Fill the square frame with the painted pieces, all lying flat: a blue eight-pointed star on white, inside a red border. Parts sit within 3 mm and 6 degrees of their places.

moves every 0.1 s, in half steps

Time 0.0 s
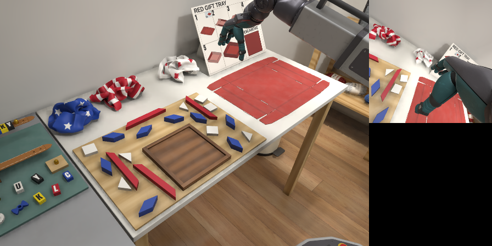C540 R541613480500600500451500587093t515490622i521603619m504605623r487605619l472601598e576569442

R502500502
hold
R500500502i501500500r500493502l500498501
Ri502500500m501500500r500464501l501481507
Rm502500500r501441485l504457503
Ri502500500m502500500r503437465l509439482
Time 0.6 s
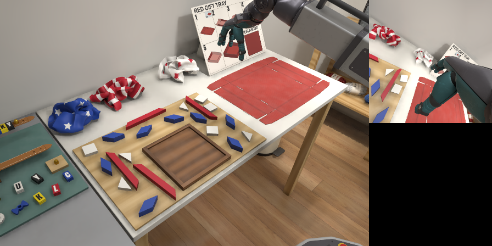C540 R541613480500600500451500587093t515490622i523603619m505605623r487573621l472583605e576569442

Rr505459461l509450468
Rr503483470
Rr501497490l503492483
Rr500499497l502498494
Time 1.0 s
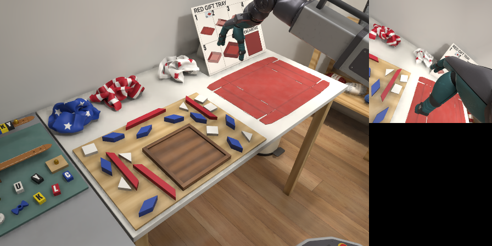C540 R541613480500600500451500587093t515490622i524603619m506605623r491532581l481533574e576569442

R502496502r500499497
R502482502r500499496l501499498e500484500
R502466502r500499498e500468500
R500456504r500500498e498456500
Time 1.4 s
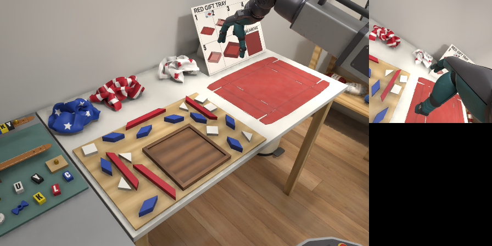C540 R541609480500600500451500587093t515490622i524603619m506605623r491531579l482532571e576565441

R500454504e500452500
R502458502e500458500
R502456502e502456500
R502458502e500458500
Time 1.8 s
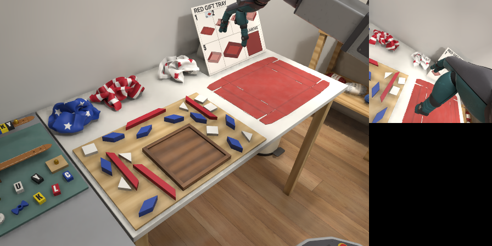C540 R541600480500600500451500587093t515490622i524603619m506605623r491532579l482532570e576555442

R502458502e500458500
R500456502e500456500
R500462502e500460500
R502474502e500472500
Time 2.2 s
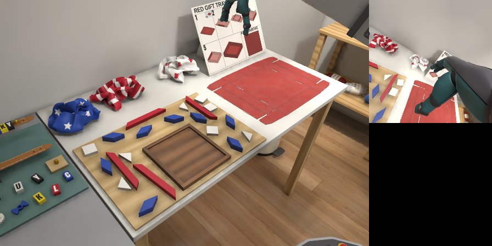C540 R541592480500600500451500587093t515490622i524603619m506605623r491532579l482532570e576547442

hold
hold
R500500504
hold
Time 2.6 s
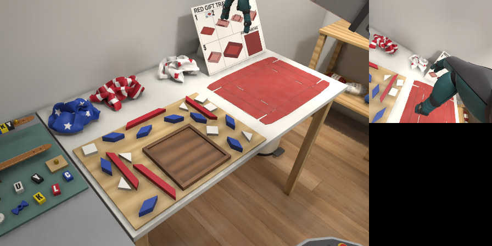C540 R541590480500600500451500587093t515490622i524603619m506605623r491532579l482532570e576545441

hold
R496510500500488500500t500503500i500498501m500498500
R490526499500474500500t500506500i500495502m500494500
R480550500500452500500t500509500i500492502m500491500
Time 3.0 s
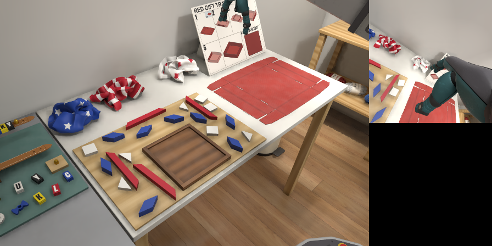C540 R540592479501600500443500582093t515493622i524601620m506603623r491532579l482532570e577547443

R470572499500432502500t500510500i500490503m500489500
R464588498500418502500t500511500i500490502m500489500
R462598498500412502500t500511500i500493502m500489500
R462608498500410502500t500511500i500492501m500489500
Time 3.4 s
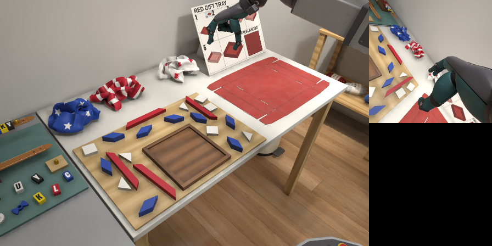C540 R532610478501600501408500539070t515505622i524590623m506590623r491532579l482532570e577562453

R460616498498410504500t500509500i500491500m500488500
R460626498498410504500t500507500i500489500m500488500
R459632496498410502500t500505500i500490500m500488500
R459642496498408502500t500505500i500490500m500495500
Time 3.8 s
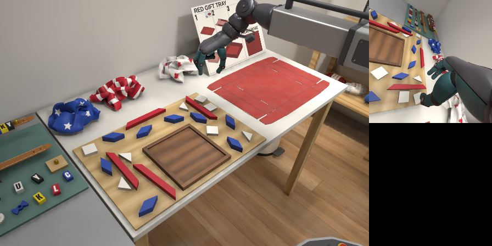C540 R524636477499600500403499475047t515515622i524578623m506575623r491532579l482532570e567584469

R462640498496412502500t500506500i500495500m500495500
R474600499496440502500t500507500i500495500
R488552499498468500500t500499500i500499500m500499500
R498516498500488500500t500506498i499493499m500494498r500499498l500500499
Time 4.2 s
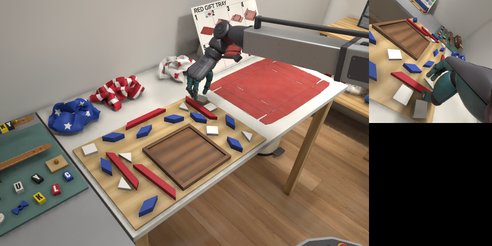C540 R518657476498600498423497436036t515521622i524572623m506571623r491532579l482532570e554603480

Rt500501500i500499500m500499500r500500499l500501500
Rt500502500
Rt501509498i500496499m500497499r500500498l501500499
Rt500501500i500501500m500502500r500499500l500500501
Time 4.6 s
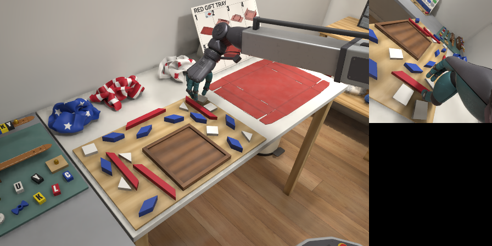C540 R517658476498600498425497434032t515522622i524570623m506569623r491532578l482532570e554604480

Rt500501500i500501500r500499500
Rr500500501
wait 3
Rr500500499
R502498504
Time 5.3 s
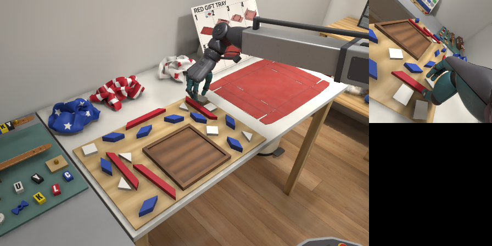C540 R517658476498600498425497434031t515525622i524570623m506571623r491531578l482532570e554603480

hold
hold
hold
R502510500
R502520500
